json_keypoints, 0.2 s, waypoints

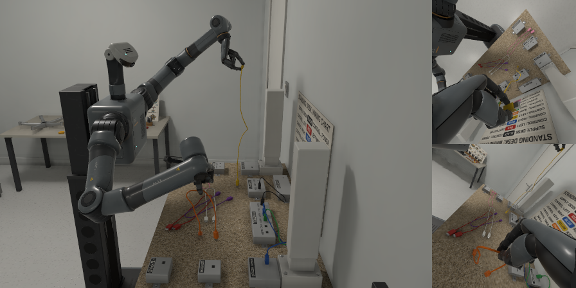R 411 -307 246, 1 3 -100, 27 96 3, 0, tips 16 41 123, 24 49 125, 6 45 64, -14 43 56. L 566 275 610, 83 -18 -53, 56 30 77, 3, tips 19 -32 124, 25 -59 125, 6 -45 63, -14 -43 56. Base. Camera 497 -1399 808, -3 94 -34, 100 3 0
{"right": {"points": [409.5, -311.1, 366.2, 408.4, -317.0, 245.9, 413.8, -297.8, 246.6], "thumb": [15.8, 41.3, 122.9], "index": [23.7, 49.5, 124.6], "middle": [5.6, 44.6, 63.7], "ring": [-13.6, 43.1, 56.3]}, "left": {"points": [466.3, 296.2, 673.3, 572.4, 278.5, 618.8, 559.4, 271.5, 600.8], "thumb": [18.6, -32.4, 123.7], "index": [24.6, -59.3, 125.4], "middle": [5.6, -44.9, 63.2], "ring": [-13.6, -42.6, 55.8]}, "base": [0.0, 0.0, 0.000]}

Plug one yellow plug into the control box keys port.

{"right": {"points": [409.6, -311.3, 366.5, 408.6, -317.1, 246.2, 414.0, -297.9, 246.9], "thumb": [18.8, 55.8, 117.2], "index": [21.9, 33.7, 117.3], "middle": [5.6, 44.7, 63.7], "ring": [-13.4, 43.2, 56.3]}, "left": {"points": [466.4, 295.9, 673.4, 571.6, 277.8, 617.6, 560.4, 271.7, 602.1], "thumb": [20.8, -42.0, 120.9], "index": [23.5, -48.9, 121.4], "middle": [5.6, -45.0, 63.3], "ring": [-13.5, -42.7, 55.8]}}
